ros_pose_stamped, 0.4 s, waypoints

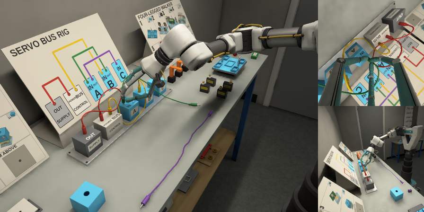R 692 47 108, 62 23 -75, 71 23 66, 10, tips 0 -17 200, 5 0 194, -9 7 197. Base. Camera 214 674 610, 39 -72 -57, -88 -47 -1
pose: {position: {x: 0.6918, y: 0.0473, z: 0.1080}, orientation: {x: 0.545, y: 0.760, z: 0.294, w: 0.198}}
gripper: {position: 0.0096}
thumb: {thumb_x: 0.0000, thumb_y: -0.0173, thumb_z: 0.1997}
index: {index_x: 0.0051, index_y: 0.0004, index_z: 0.1943}
middle: {middle_x: -0.0089, middle_y: 0.0068, middle_z: 0.1968}
base: {forward: 0.0000, left: 0.0000, turn_left: 0.000}

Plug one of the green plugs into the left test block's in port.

pose: {position: {x: 0.6874, y: 0.0427, z: 0.0900}, orientation: {x: 0.544, y: 0.762, z: 0.286, w: 0.202}}
gripper: {position: 0.0000}
thumb: {thumb_x: 0.0000, thumb_y: -0.0172, thumb_z: 0.1997}
index: {index_x: -0.0040, index_y: -0.0025, index_z: 0.1915}
middle: {middle_x: -0.0005, middle_y: 0.0023, middle_z: 0.1933}
base: {forward: -0.0004, left: -0.0002, turn_left: 0.000}
